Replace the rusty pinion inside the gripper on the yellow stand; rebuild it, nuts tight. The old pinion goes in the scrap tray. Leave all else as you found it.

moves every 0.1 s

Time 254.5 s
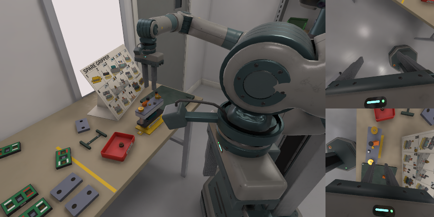C536 R483610446500600500417500556034e527550515 L522585290500600500497500600128e599512253

R510530563
R510531562
R510531562
R510530559500500500500
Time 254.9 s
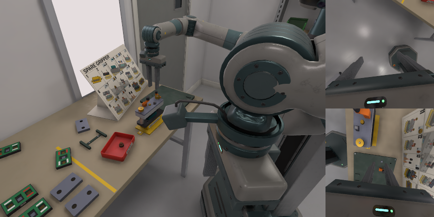C536 R486621466500600500417500556034e537557531 L522585290500600500497500600128e599512253

R509529553e530515532
R507527541e523512523
R505523528
R503515515
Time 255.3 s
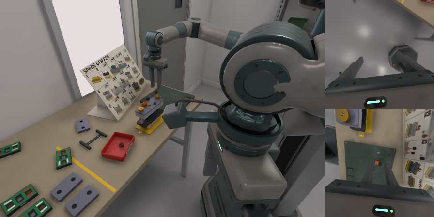C536 R488630479500600500417500556034e546562540 L523585290500600500497500600128e599512253

R502508507
hold
hold
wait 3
R500499499
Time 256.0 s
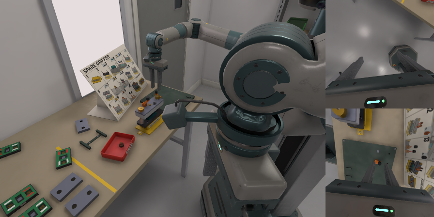C536 R488631480500600500417500556034e547563541 L522585290500600500497500600128e599512253

hold
hold
R501499499
hold
hold
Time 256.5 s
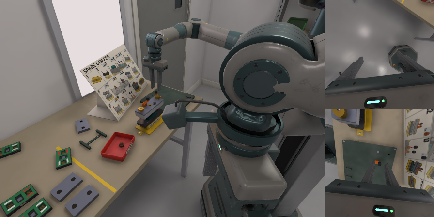C536 R488631480500600500417500556034e547563541 L522585290500600500497500600128e599512253

R501506500
R501513500
R501517500
R501516500
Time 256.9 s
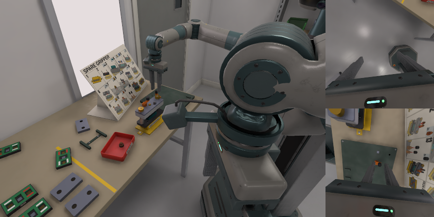C536 R488634480500600500417500556034e547564541 L522585290500600500497500600128e599512253

R501512500
R501507501
R501504501
hold
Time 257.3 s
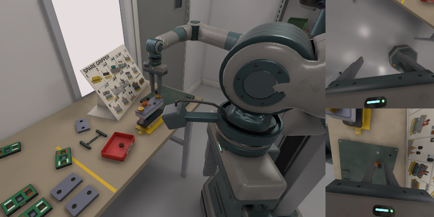C536 R488638480500600500417500556034e547566541 L522585290500600500497500600128e599512253

R501500500
hold
R501499500500500500466
hold
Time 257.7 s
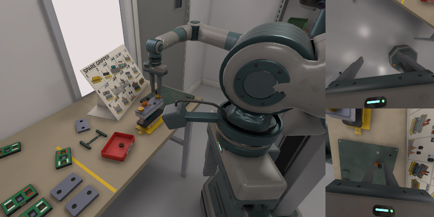C536 R488638480500600500417500556017e547566541 L522585290500600500497500600128e599512253

hold
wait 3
R501497500
R501494500
R501490500
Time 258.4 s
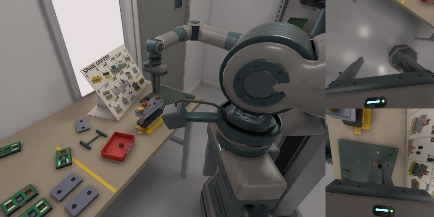C536 R488637480500600500417500556014e547566541 L522585290500600500497500600128e599512253

R501486499
R500479494
R500472487
R499463474
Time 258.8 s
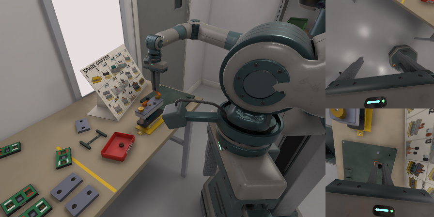C536 R488632478500600500417500556014e546564540 L522585290500600500497500600128e599512253

R498457462
R497453452
R497452448e471471464
R497452446
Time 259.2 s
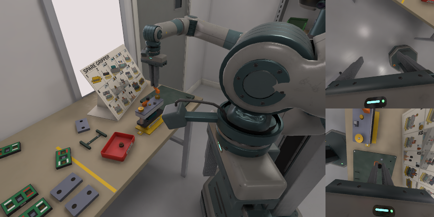C536 R487619466500600500417500556014e538556532 L522585290500600500497500600128e599512253

R498453446
R498459443
R497467440
R497476438
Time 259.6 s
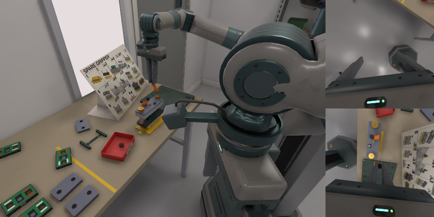C536 R486605448500600500417500556014e529547517 L522585290500600500497500600128e599512253

R497485442
R498496456
R499506472e489499478
R500508487499501500500
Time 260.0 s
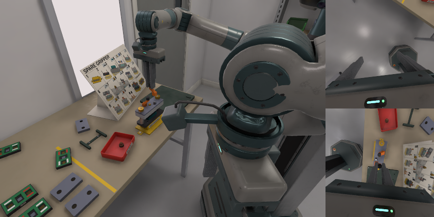C536 R484601429500600501417500556014e522544504 L522586290500600500497500600128e599512253

hold
hold
hold
hold
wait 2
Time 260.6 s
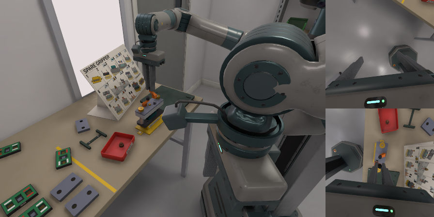C536 R484602428501600500418500557014e522544503 L522585290500600500497500600128e599512253

hold
R502499502
hold
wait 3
R501505501
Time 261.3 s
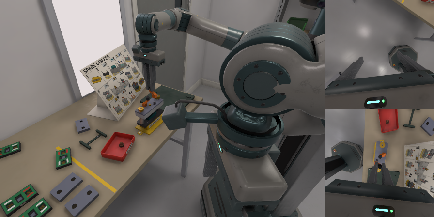C536 R484602428501600500418500557014e522544504 L522585290500600500497500600128e599512253

R501510501500499501500
R501515501
R501515501
R501515501
